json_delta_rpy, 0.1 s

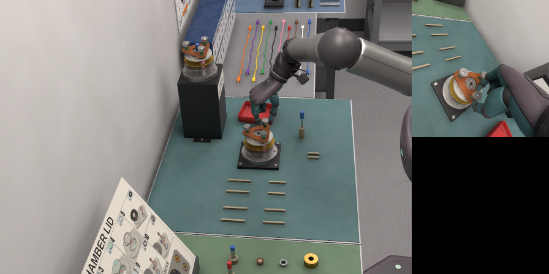R 557 -86 126, 0 0 -100, 83 56 0, 14, tips 13 26 124, 18 65 126, 7 45 69, -10 42 62, -21 41 55. Base. Camera 308 1378 1180, 23 -77 -60, -97 -23 -8

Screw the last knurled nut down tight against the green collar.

{"arm": {"grip": 0.06, "thumb": {"thumb_x": -3.1, "thumb_y": 2.7, "thumb_z": 0.1}, "index": {"index_x": 2.5, "index_y": -2.1, "index_z": 0.1}}}
